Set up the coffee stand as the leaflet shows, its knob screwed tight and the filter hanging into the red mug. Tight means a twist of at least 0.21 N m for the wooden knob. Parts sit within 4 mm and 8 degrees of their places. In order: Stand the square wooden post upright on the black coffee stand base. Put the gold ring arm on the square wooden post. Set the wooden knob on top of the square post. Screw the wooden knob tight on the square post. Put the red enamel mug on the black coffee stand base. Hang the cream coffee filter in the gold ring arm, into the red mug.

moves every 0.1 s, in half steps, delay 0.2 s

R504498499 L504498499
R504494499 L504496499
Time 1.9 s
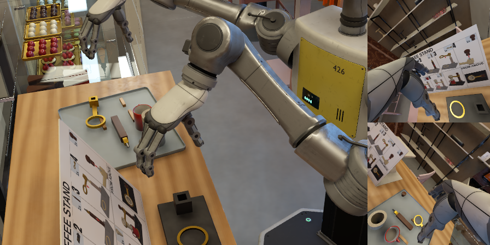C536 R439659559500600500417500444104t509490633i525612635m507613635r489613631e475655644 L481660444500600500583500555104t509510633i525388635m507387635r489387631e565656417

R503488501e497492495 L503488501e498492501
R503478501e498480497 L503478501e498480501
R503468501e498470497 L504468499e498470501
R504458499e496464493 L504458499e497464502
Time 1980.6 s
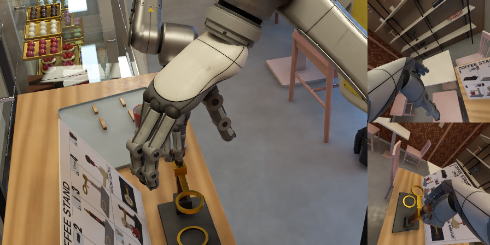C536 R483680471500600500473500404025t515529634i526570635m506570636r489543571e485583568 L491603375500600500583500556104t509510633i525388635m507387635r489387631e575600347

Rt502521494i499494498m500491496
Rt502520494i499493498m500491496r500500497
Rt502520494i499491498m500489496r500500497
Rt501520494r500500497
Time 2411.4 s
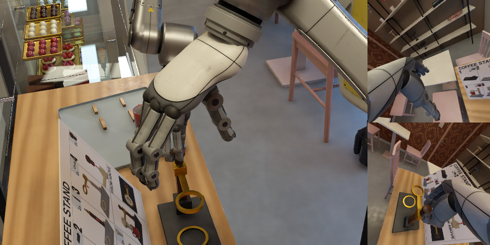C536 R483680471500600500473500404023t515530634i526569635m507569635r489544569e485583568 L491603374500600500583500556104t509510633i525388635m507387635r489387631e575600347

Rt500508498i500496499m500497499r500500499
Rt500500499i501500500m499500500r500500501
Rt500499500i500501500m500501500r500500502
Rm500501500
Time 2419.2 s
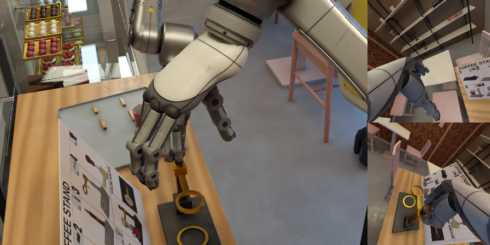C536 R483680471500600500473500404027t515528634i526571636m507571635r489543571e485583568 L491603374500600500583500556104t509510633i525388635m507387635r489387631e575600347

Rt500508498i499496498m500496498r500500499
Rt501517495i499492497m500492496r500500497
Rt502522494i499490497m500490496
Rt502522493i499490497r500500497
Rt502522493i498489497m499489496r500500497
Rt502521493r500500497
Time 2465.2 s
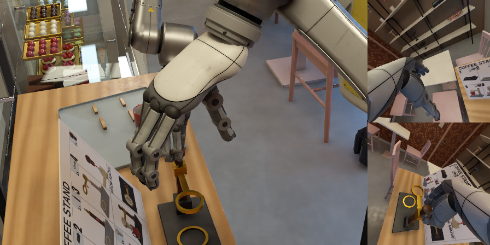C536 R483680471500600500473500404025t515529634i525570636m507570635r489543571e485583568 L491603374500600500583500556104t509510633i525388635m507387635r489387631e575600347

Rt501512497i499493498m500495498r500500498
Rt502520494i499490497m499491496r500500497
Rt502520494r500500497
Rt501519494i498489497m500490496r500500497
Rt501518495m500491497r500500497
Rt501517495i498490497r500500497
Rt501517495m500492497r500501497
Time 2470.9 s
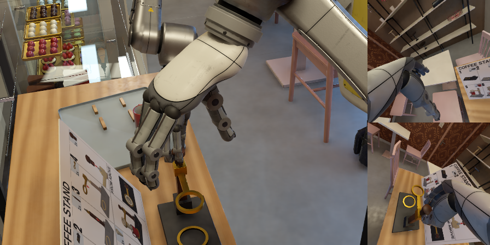C536 R483680471500600500473500404028t515528635i526571636m506572636r489543571e485583568 L491603374500600500583500556104t509510633i525388635m507387635r489387631e575600347

Rt502520494i498490498m500492496r500500497
Rt502522493i498489497m500490496r500500497
Rt502521494i498489497r500500497
Rt501520494r500500497
Rt501518495i499490497m500492497r500500497
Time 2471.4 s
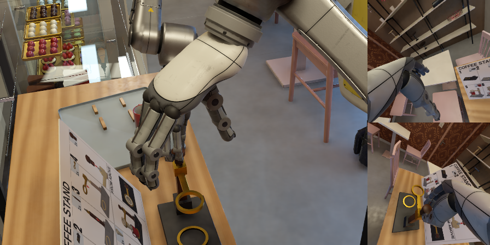C536 R483680471500600500473500404022t515531634i525569635m507569635r489543568e485583568 L491603375500600500583500556104t509510633i525388635m507387635r489387631e575600347

Rt501516495i499491497r500501497
Rt501515496i499492498m500493498r500501497
Rt500508498i499496499m500497499r500500499
Rt500501500i499500500m499500500r500499502
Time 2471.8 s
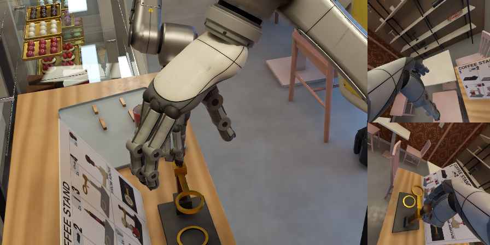C536 R483680471500600500473500404022t515531634i526568635m507569635r489544564e485583568 L491603374500600500583500556104t509510633i525388635m507387635r489387631e575600347

Rt500499500i500501500m500501500
Ri500501500
Ri500501500m500501500
Rt500499500i500501500m500501500
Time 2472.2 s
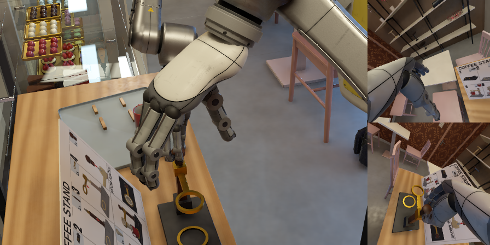C536 R483680471500600500473500404026t515529634i526570635m507571635r489543566e485583568 L491603374500600500583500556104t509510633i525388635m507387635r489387631e575600347

Rt499496500i500505500m500505500
Rt499495500i500506500m500505500r500500503
Rr500500504
Rt500499500m500502500r500500504
Rr500500503
hold
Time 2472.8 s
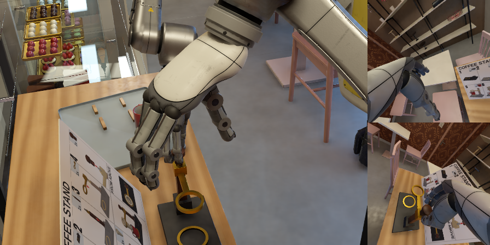C536 R483680471500600500473500404035t514524634i526576635m507576635r489543568e485583568 L491603374500600500583500556104t509510633i525388635m507387635r489387631e575600347

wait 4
Rt501504500i500496500m500496500
Rt501506500i500495500m500495500
Ri500495500m500495500
Rt501504500i500495500m500495500
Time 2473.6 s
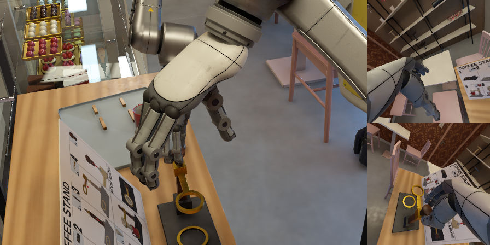C536 R483680471500600500473500404035t514525634i526576636m507576635r489543571e485583568 L491603374500600500583500556104t509510633i525388635m507387635r489387631e575600347

Rt500505499i500498499m500498499
Rt501513496i499495498m500495497r500501497
Rt502521493i498492497m500492496r500500497
Rt502521493i498491497m500491496r500500497
Rt502522493i499489497m499490497r500500497
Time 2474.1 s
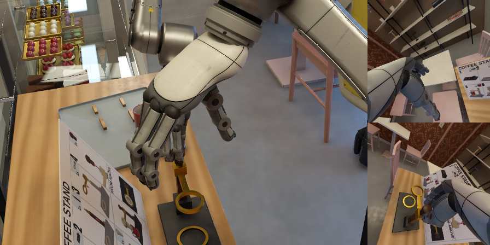C536 R483680471500600500473500404024t515531634i526570635m507571635r489543570e485583568 L491603375500600500583500556104t509510633i525388635m507387635r489387631e575600347

Rt502521493i499489497r500500497
Rt501521493r500500497
Rt501521493r500501497
Rt501521494i498491498r500501497
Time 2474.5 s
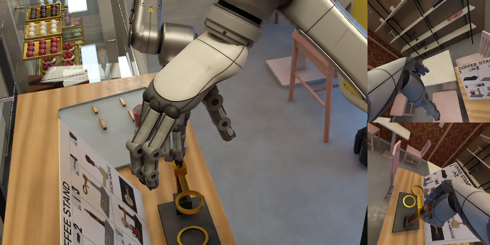C536 R483680471500600500473500404021t516532634i526569635m506569635r489544566e485583568 L491603375500600500583500556104t509510633i525388635m507387635r489387631e575600347

Rt500511497i499495499m500496498r500500499
Rt500500499i501500500m500499500r500499502
Rt500499500i500501500m500501500
hold
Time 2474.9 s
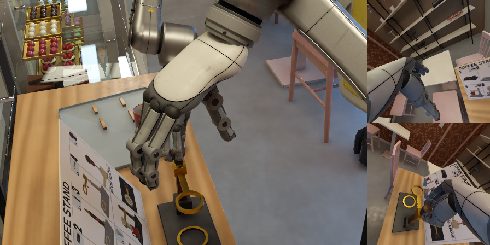C536 R483680471500600500473500404022t515532634i526569635m506569635r489544563e485583568 L491603375500600500583500556104t509510633i525388635m507387635r489387631e575600347

Rt500501500i500501500m500501500
Rt500500499i500502500m500502500
Rt500497500i500504500m500505500
Rt499496500m500504500
hold
Ri500502500m500501500r500500503
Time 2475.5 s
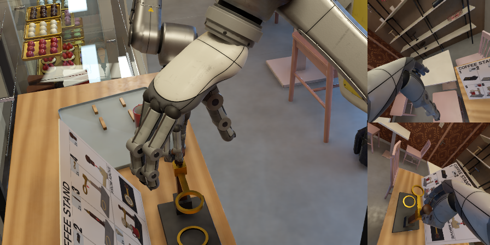C536 R483680471500600500473500404028t515528634i526572635m506573635r489543565e485583568 L491603375500600500583500556104t509510633i525388635m507387635r489387631e575600347

Rm501501500r500500504
Rr500500505
Ri500501500
Rm500501500
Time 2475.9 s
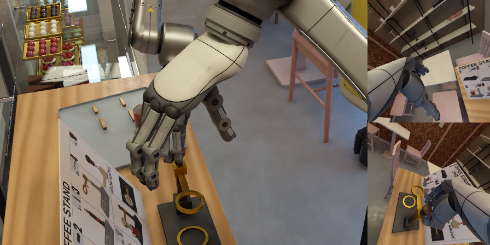C536 R483680471500600500473500404034t514525634i526576635m506576635r489543568e485583568 L491603374500600500583500556104t509510633i525388635m507387635r489387631e575600347

Rt500503500i500497500m500497500r500500501
Rt501504500i500496500m500496500
Ri500496500m500496500
Rt501504500i500496500m500496500
Ri500496500m500496500
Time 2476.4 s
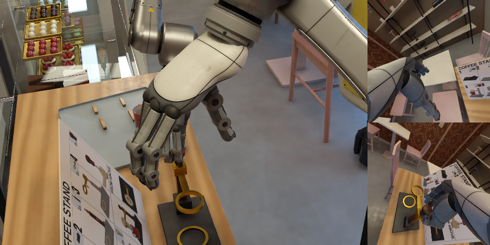C536 R483680471500600500473500404029t515528634i526573635m507573635r489543571e485583568 L491603374500600500583500556104t509510633i525388635m507387635r489387631e575600347

Rt500499500i500501500m500501500
Rt500508498i499497499m500497499r500500499
Rt501517495i499493498m500493497r500500497
Rt502523493i498489497m499489496
Rt502521493r500500497
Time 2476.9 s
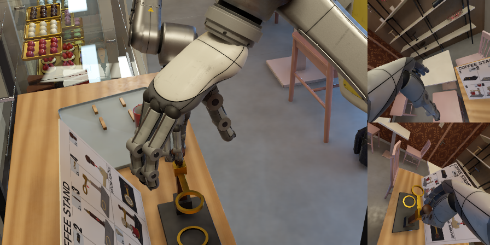C536 R483680471500600500473500404024t515530634i525570635m507571635r489543571e485583568 L491603375500600500583500556104t509510633i525388635m507387635r489387631e575600347

Rt502522493i498489497m499489496r500500497
Rt501515496i499493498m500493498r500500497
Rt501515496r500500497
Rt501514496r500501497
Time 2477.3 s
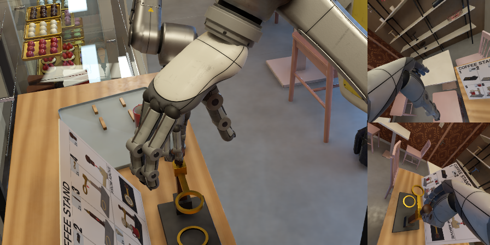C536 R483680471500600500473500404022t515531634i525569635m506569635r489543566e485583568 L491603375500600500583500556104t509510633i525388635m507387635r489387631e575600347

Rt500514497m500494498r500501497
Rt500507498i500497499m500497499r500500499
Rt500501500i500501500m500499500r500499502
Rt500500499m500501500
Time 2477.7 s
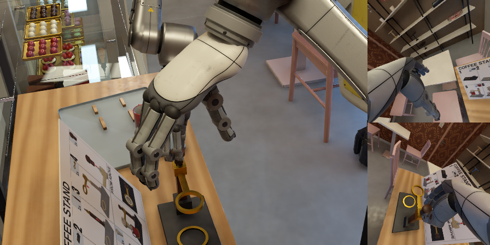C536 R483680471500600500473500404022t515531634i525569635m506570635r489544563e485583568 L491603375500600500583500556104t509510633i525388635m507387635r489387631e575600347

Rt500499500
Ri500501500m500501500
Rt500499500m500502500
Rt499496500i500505500m500505500
Ri500504500
Rr500500501
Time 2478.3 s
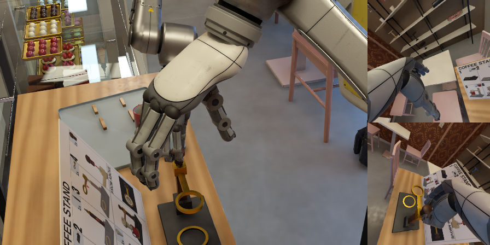C536 R483680471500600500473500404029t515528634i525572635m506573635r489543565e485583568 L491603374500600500583500556104t509510633i525388635m507387635r489387631e575600347

Ri500502500r500500504
Rm500501500r500500505
hold
Rr500500502
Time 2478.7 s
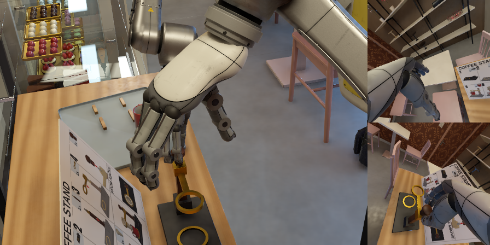C536 R483680471500600500473500404035t514525634i525576635m506576635r489543569e485583568 L491603374500600500583500556104t509510633i525388635m507387635r489387631e575600347

Rr500500501
Rt500503500i500498500m500497500r500500501
Rt501504500i500496500m500495500
hold
Rt500503500i500496500m500495500
Rt500503500i500496500
